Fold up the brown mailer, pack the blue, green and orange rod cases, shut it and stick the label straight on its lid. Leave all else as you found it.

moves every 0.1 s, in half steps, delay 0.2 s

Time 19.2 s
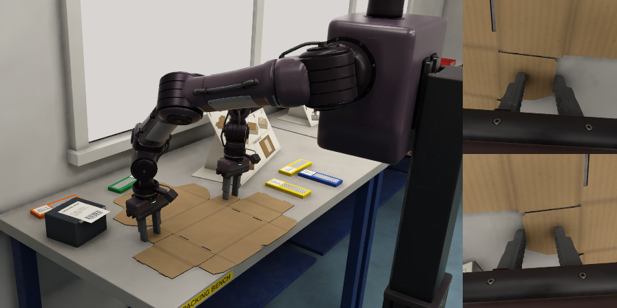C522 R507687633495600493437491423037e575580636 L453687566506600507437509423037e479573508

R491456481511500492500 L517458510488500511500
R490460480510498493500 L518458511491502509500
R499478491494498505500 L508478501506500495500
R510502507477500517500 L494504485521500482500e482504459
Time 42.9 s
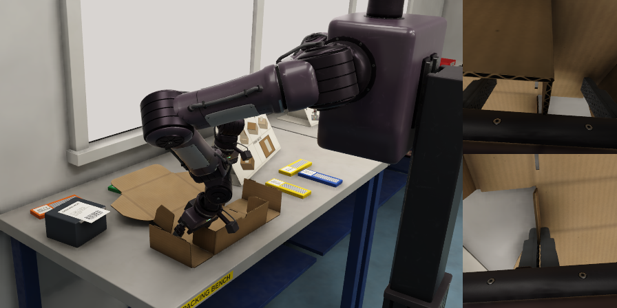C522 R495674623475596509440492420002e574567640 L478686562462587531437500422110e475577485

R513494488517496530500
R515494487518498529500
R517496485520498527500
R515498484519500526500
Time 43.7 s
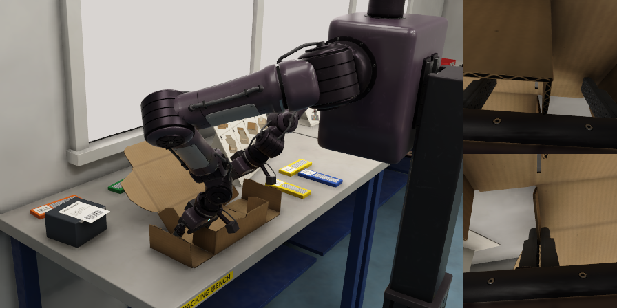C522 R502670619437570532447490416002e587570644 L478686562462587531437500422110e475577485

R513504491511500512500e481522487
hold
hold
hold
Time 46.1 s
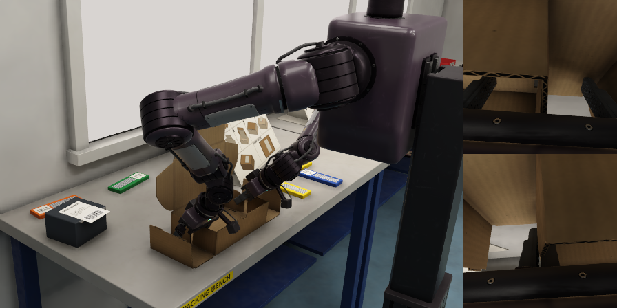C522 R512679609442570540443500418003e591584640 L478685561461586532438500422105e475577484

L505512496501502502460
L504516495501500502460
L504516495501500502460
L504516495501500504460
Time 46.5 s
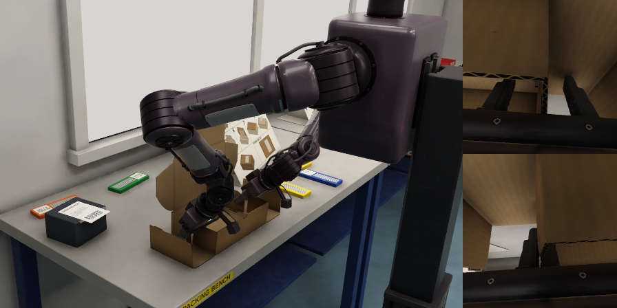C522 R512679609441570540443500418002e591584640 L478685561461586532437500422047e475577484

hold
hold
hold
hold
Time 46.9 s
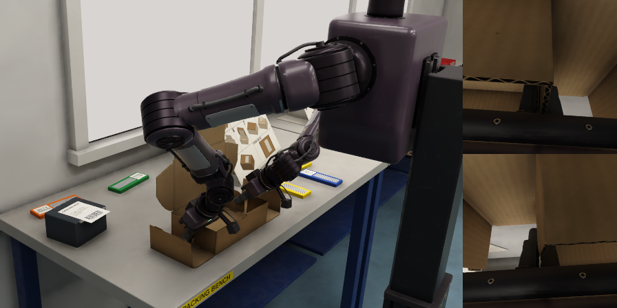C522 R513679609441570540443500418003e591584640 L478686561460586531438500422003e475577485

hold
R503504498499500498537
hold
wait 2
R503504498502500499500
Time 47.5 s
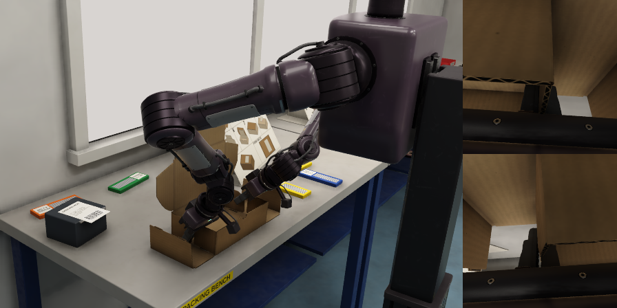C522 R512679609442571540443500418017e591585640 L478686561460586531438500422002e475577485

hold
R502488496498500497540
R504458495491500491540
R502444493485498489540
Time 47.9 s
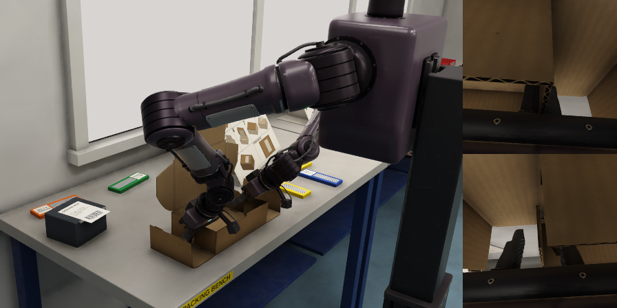C522 R513679609442571540443500418046e593585640 L478686561460586531438500422002e475577484

R504458495481498484540
R505470496479498481530e529514496
R510472503475500476500e506508498
R515474507474500474500
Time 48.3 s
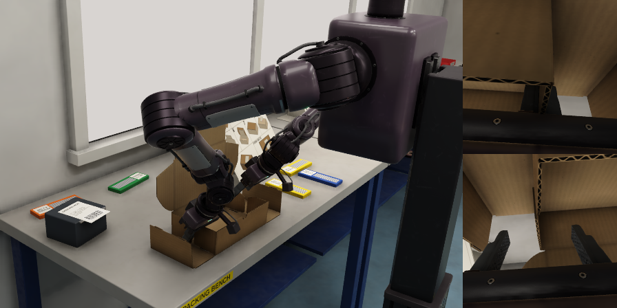C522 R513669608449581530444495417080e605586641 L478686561460586531438500422002e475577484

R524482512473500473500
R527490517473500473500
R530494520473500473500
R530496520473500473500
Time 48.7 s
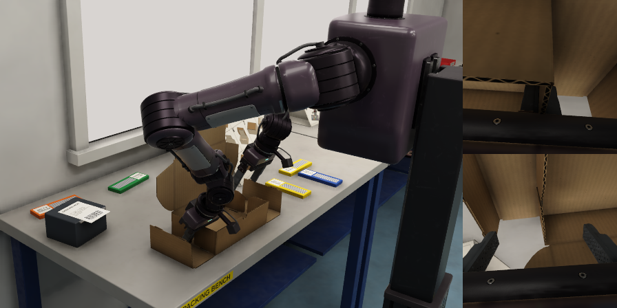C522 R518664611466593512443489418110e605584642 L478686561460586531438500422002e475577484

R530498520474500472500
R527498520476500473500
R515498511485500483500
hold
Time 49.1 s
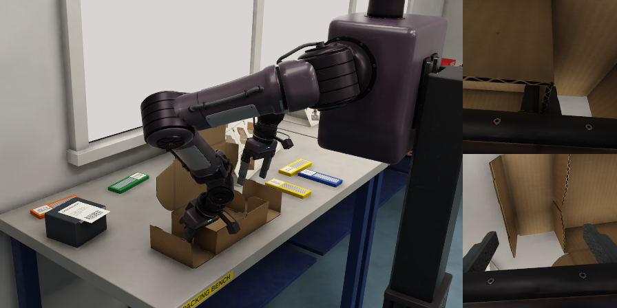C522 R525664617488599490440485422110e603582643 L478686561460586531438500422002e475577484

R500498497499500498500
hold
R499500498
R499504496
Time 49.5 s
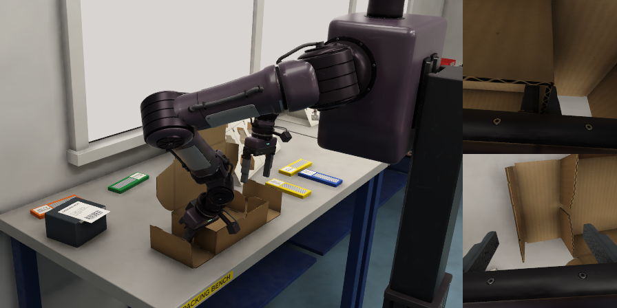C522 R526663617491599487439484422110e602581643 L478686561460586531438500422002e475577484

R497524492
R495544486503500500500
R494552485
R494554485502500499500
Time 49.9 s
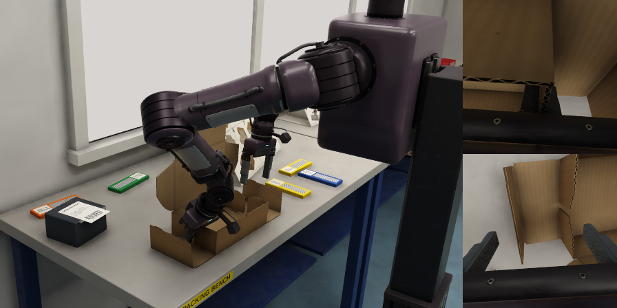C522 R525667616491599488439485422110e601584642 L478686561460586531438500422002e475577484

R492560486502500499500
R493566483e475524483
R491548484
R492524489
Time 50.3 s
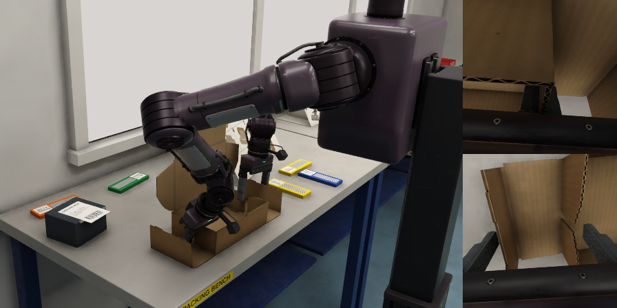C522 R523683613492599489439486422110e596589639 L478686561460586531438500422002e475577484

R495510489
R493502488
R492494486497500502500
R495484489495500504500
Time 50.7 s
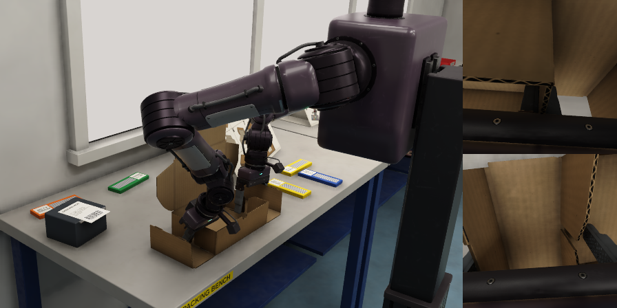C522 R522686611492599490439487422110e594591637 L478686561460586531438500422002e475577484

R493466488490500507500
R491450484487500509500
R486444478488500511500
R485448476490500510500
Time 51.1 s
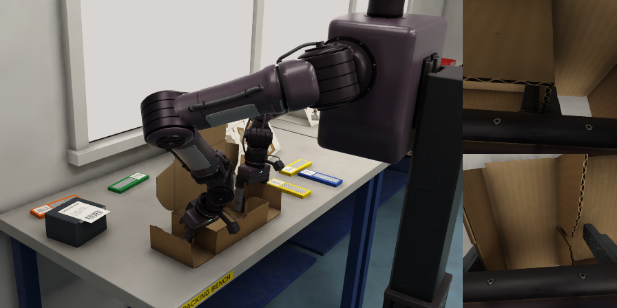C522 R521681611489598486439482422110e597589639 L478686561460586531437500422002e475577484

R497476492492500506500
R511508512
R516542518497500502500
R511558512495500504500
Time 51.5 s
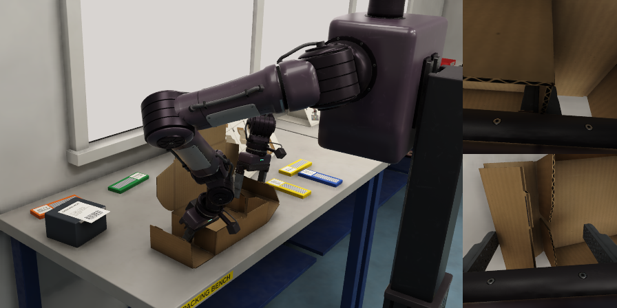C522 R521675610485597480440475424110e601587640 L478686561461586532437500422002e475577484

R500532497489500508500
R489494485485500513500
R491474487486500515500
R495468489489502515500
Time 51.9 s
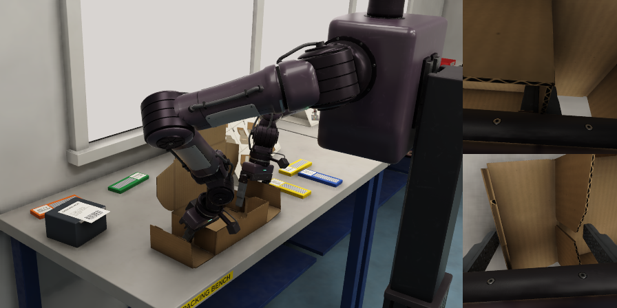C522 R521682611480594474442467426110e605589639 L478686561460586531438500422002e475577484

R493466488489502515500e529484509
R493468488487502517500
R492468486487504517500
R491466484489504515500
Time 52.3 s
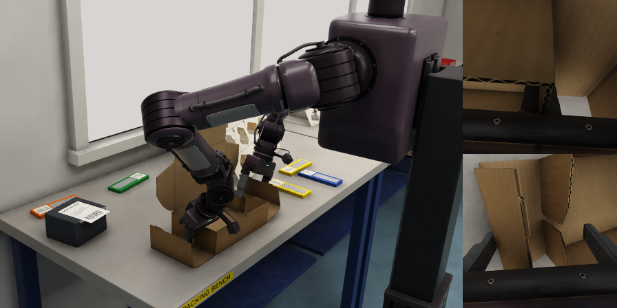C522 R521676610469589466446455430110e612586641 L478686561460586531437500422002e475577484

R490468483489504515500
R490468483487504517500
R489468481484504522500
R486468481477506527500
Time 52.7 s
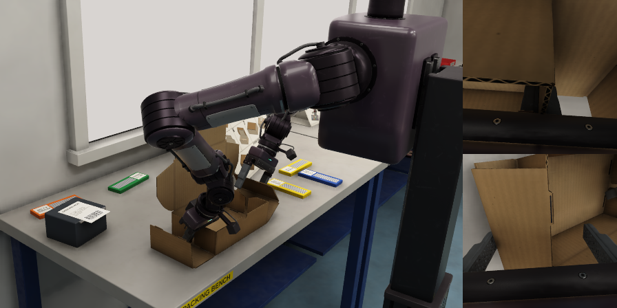C522 R519669607457581460450442436110e618584641 L478686561461586532437500422002e475577484

R487472479476506525500
R489478481478506524460
R495498489481508521460
R499514496484508519460
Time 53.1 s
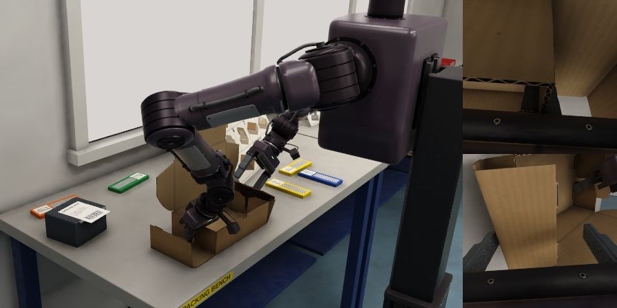C522 R516663604442565451460425448110e625583640 L478686561460586531437500422002e475577484

R500514497491504511500
hold
R498500497500500500470
R499498498500500500500
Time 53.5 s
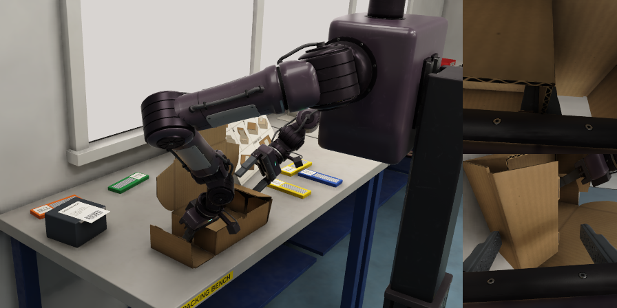C522 R516665603433553448467416457080e627586638 L478686561461586532437500422002e475577484

hold
hold
hold
hold
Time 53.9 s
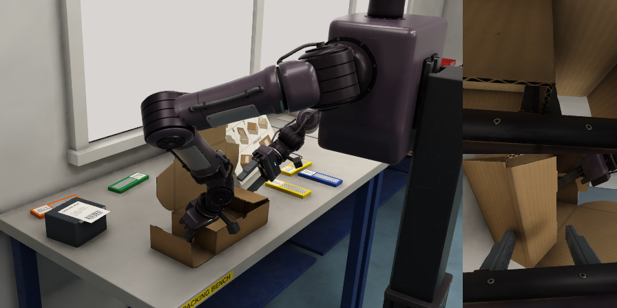C522 R516664603433553448467416457065e627585638 L478686561460586531438500422002e475577484

R499500496
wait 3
R498506494511500492475
R497512492524500482500
R498516494529500479500
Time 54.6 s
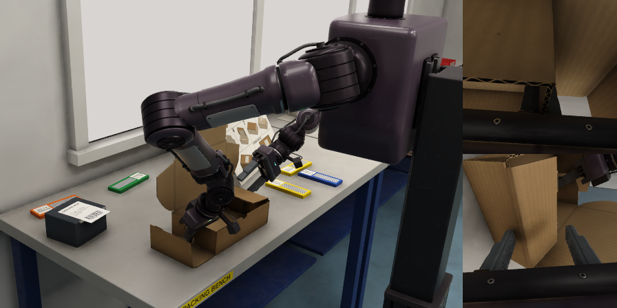C522 R516665603435557450464419454065e626585639 L478686561460586531437500422002e475577484

R502520499528500477500
R502518499528500477500e468502506
R500514497528500477500
R498508497530500476500
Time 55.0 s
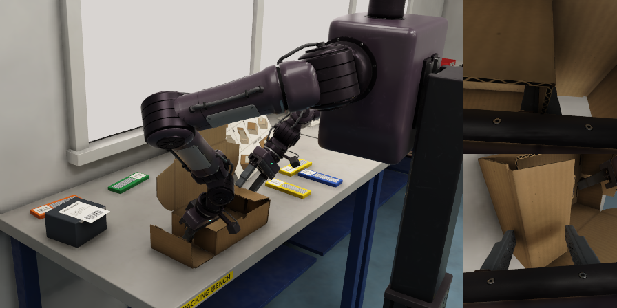C522 R516669603445574462453435440049e621586640 L478686561461586532437500422002e475577484

R498506494531500478500
R497508492529500479500
R498512494528500477500
R498516497526500478500
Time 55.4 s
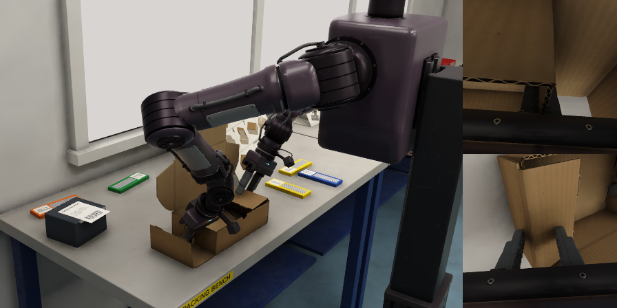C522 R516671603461590483443462427040e611589640 L478686561460586532437500422002e475577484

R498522497526500481500
R499526496526500481500
R499524498524500485500
R500524503526502496500
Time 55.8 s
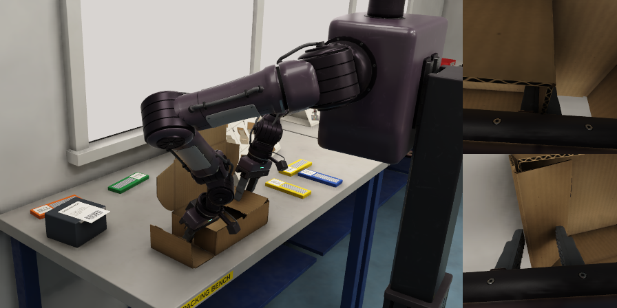C522 R515675602473596500440483422040e598593636 L478686561460586532437500422002e475577484

R501522509530502508500
R505520514527502517500e518498507
R505514514522500523500e529484516
R501508512518500524500e523480518
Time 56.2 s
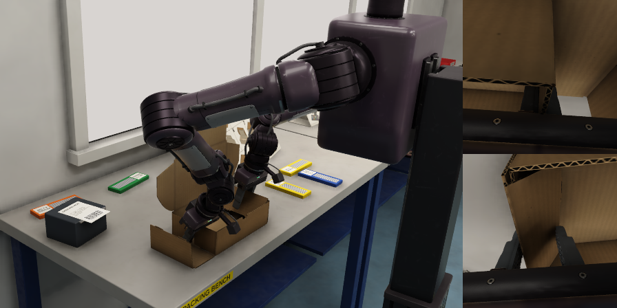C522 R515680603473594520439500421040e595595635 L478686561460586532438500422002e475577484

R500504510515500521500
R500502507511500512500
hold
hold
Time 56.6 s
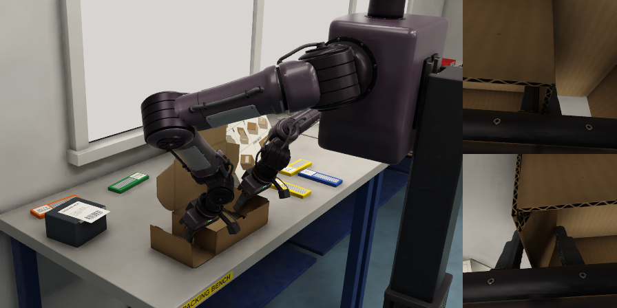C522 R515681605458585532439500421040e598592638 L478686561460586532438500422002e475578484

R501502504500500500460
hold
hold
hold
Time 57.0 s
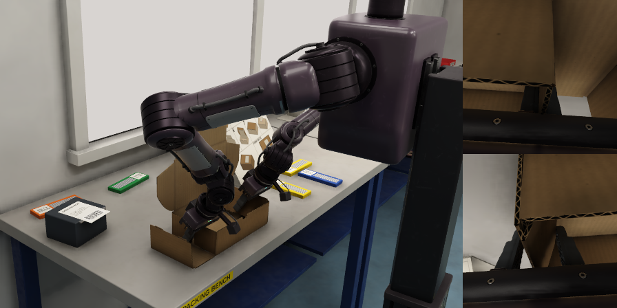C522 R515681605458585532439499421037e598591638 L478686561460586532437500422002e475578484

hold
L501514492501502502500
hold
hold
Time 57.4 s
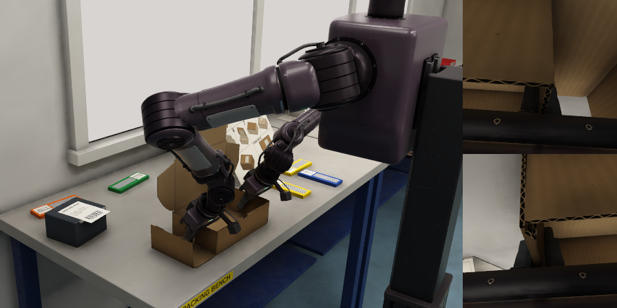C522 R516682606458585532439500421009e599591638 L479686561460586531438500422002e475578484

hold
hold
hold
hold
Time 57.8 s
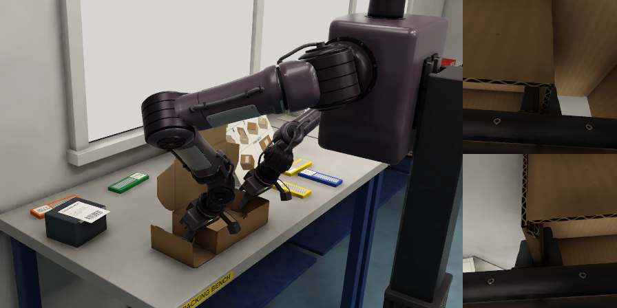C522 R516682607458585532439500421008e599591638 L478686561460586531438500422002e475578484

hold
R495512494500500500507
R495524494
R496532495 L501514494
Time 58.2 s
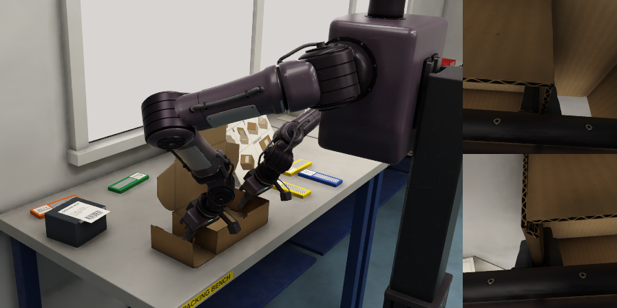C522 R516682606458585533439500421008e598591638 L478686561460586531438500422002e475578484

R496538495
R496532495500500500507
R498530494
R496530495
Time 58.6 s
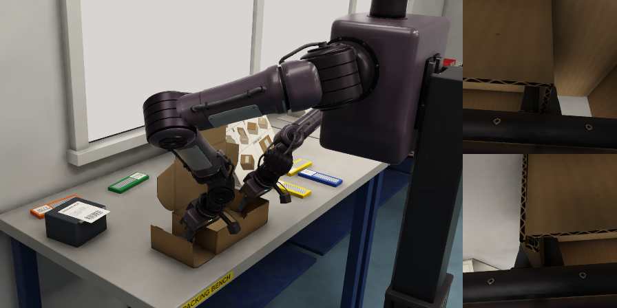C522 R516684606458585533439500421009e598592637 L478686561460586531438500422002e475578485

R496530495501500502500
R496532495
R496532495
hold
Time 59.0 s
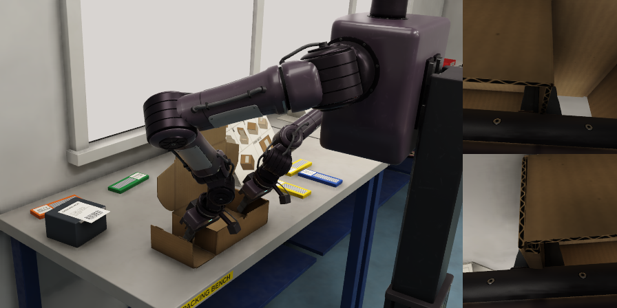C522 R516684606459586532439500421009e598593637 L478686561460586531438500422002e475578485

hold
hold
hold
R496530495502500503521 L501514494502502503532
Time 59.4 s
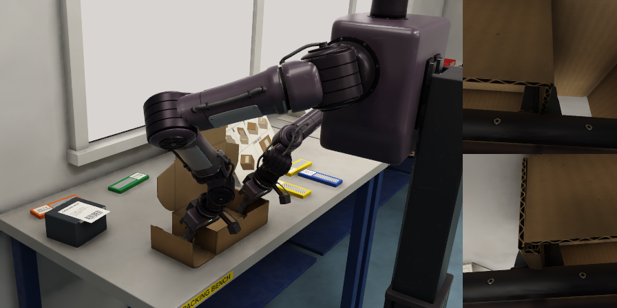C522 R516685606460586532439500421009e598593637 L478686561460586531438500422002e475578485

hold
hold
hold
hold
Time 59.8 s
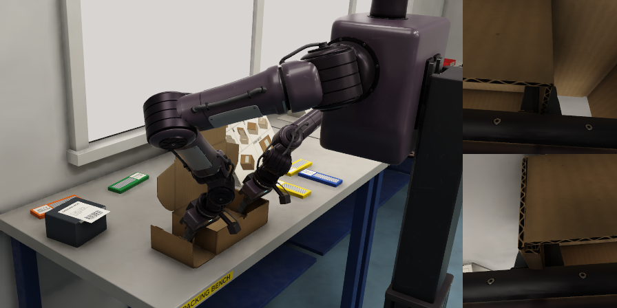C522 R516685606460586532439500421009e598593637 L478686561460586531438500422002e475578485

hold
R496528498
hold
R497528502511500502500 L502494493500502500540e496490498
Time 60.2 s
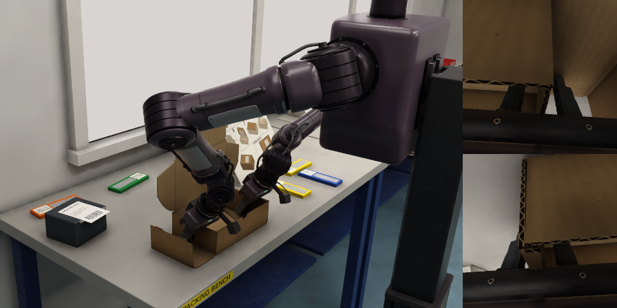C522 R516685606460587530439499421030e598593637 L478686561460586531438500422034e475578485

R502528506521500495500 L504458492499502496540e490472483
R503528508522502493500 L502430499500502490540e488462474
L506430501495502479540e490462480
R496524498505502506500 L505440496489502471540e492464486
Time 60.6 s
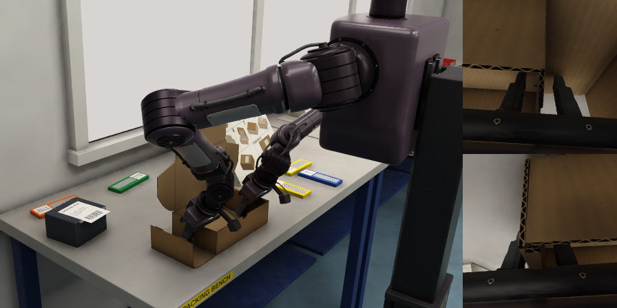C522 R517685607464586536440508421030e597595635 L479678560465589531437502422035e473573481

R491518491493502515500 L499442488486502468540
R491514491492502516470 L490452475486500468540
R494512495 L479470458485500469531
L472484448486502468500
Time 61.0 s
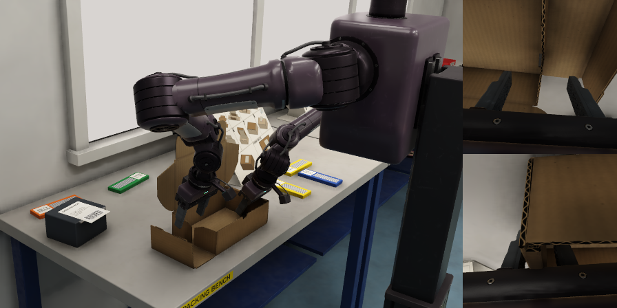C522 R516685606461587531439501420030e598593637 L479666559484596524437509423086e472565477

R496514498 L470492445486502468500
L478496457490500475500
L490500480
hold
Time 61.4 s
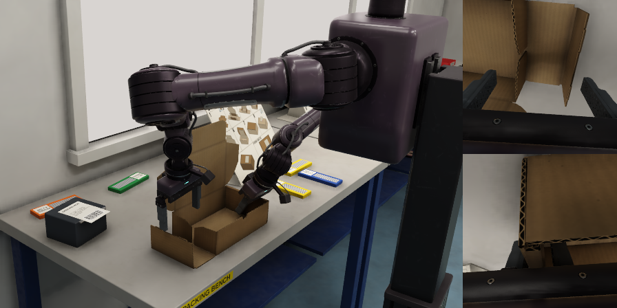C522 R516685606459586530439499420010e598592637 L473663548507599514439515422110e472563471

R497516500504502505500
hold
hold
hold
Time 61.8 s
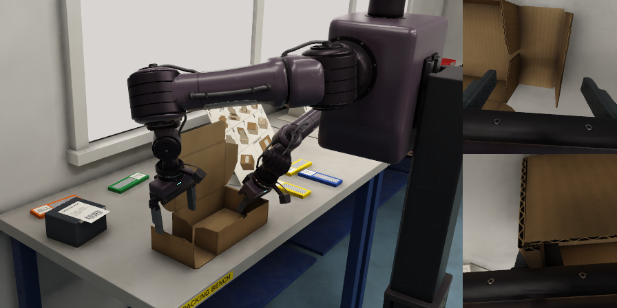C522 R516685606460586531439500420009e598593637 L473663546509599513440516422110e472563471

L500500500
hold
L498502501
L496502501
L497502500
hold
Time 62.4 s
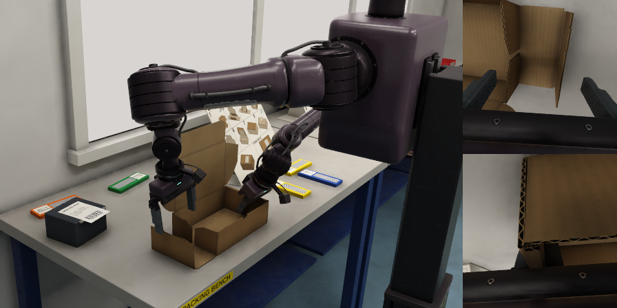C522 R516685606460586531439500420009e598593637 L472663547509599513440516422110e472563471

hold
L505524504498500501500e499504518
L510548507
L514554509498498501500
L513554508
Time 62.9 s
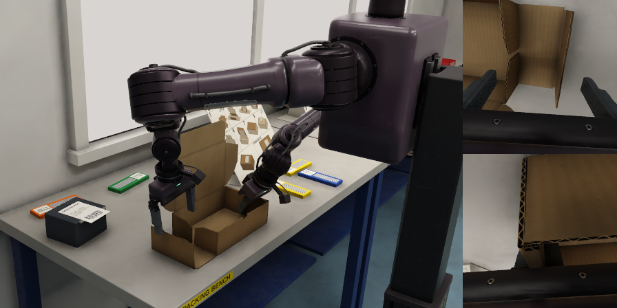C522 R516685606460586531439500420009e598593637 L473667547509599512439515422110e472564474

L513562511498498501500
L511568512
L509550513
L507524510
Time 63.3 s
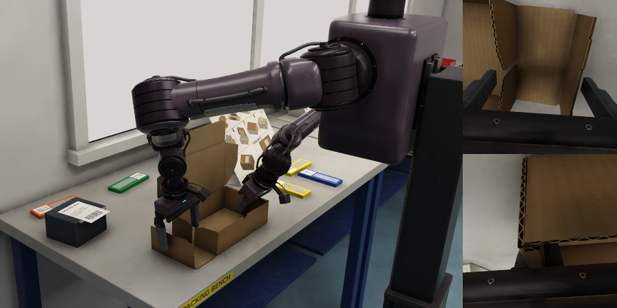C522 R516685606460586531439500420009e598593637 L476681550508599511441513421110e473573481

L506508508
L509502509
L509494509503500498500
L505484506505500496500
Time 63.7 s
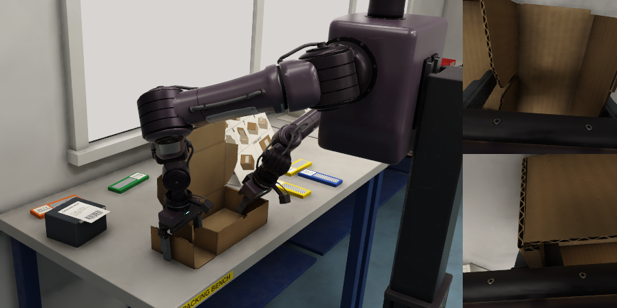C522 R516685606460586531439500420009e598593637 L477686552508599510441513421110e474575483

L506466508508500494500e494480485
L508452511511500492500
L515446517513500491500
L516450518511500492500
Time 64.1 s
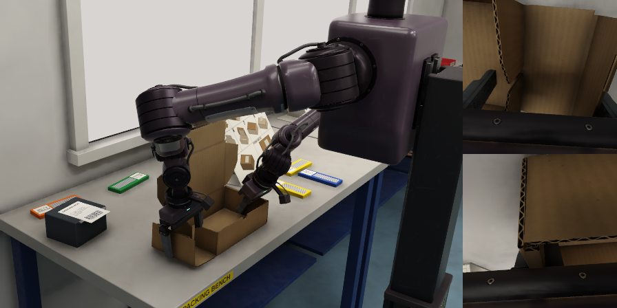C522 R516685606460586531439500420009e598593637 L478681552510598514441518421110e473571479

L504476502508502494500
R499516498 L488510484
L485544479503500498500
L489558485505500496500
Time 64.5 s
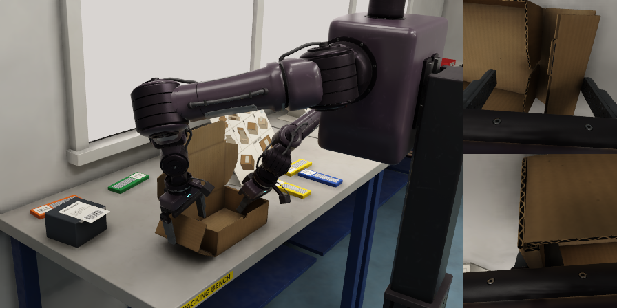C522 R516685606459586531439500420009e598593637 L479674553515597520442525423110e473570474

L500532500510500493500
L508496511516498488500e503504483
L508476511517498490500e502492472
L506470505518498494500e501490467
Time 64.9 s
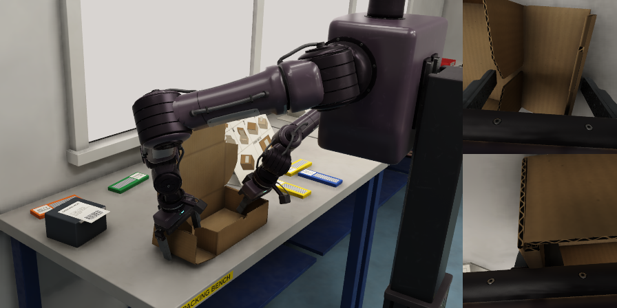C522 R516685606460586531439500420009e598593637 L478682552519595526443532424110e474574472

L508468507520498493500e504494462
L508468507520498493500
L507468510518496494500
L509470513518496494500
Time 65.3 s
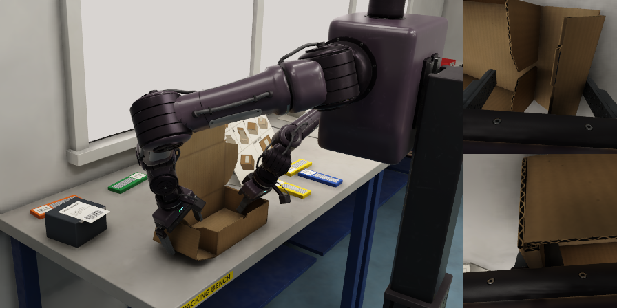C522 R516685606460586531439500420009e598593637 L478676553524589539447546429110e475572463

L511470512517496493500
L512470513519496491500
L513468518526496488500
L516470518531494485500
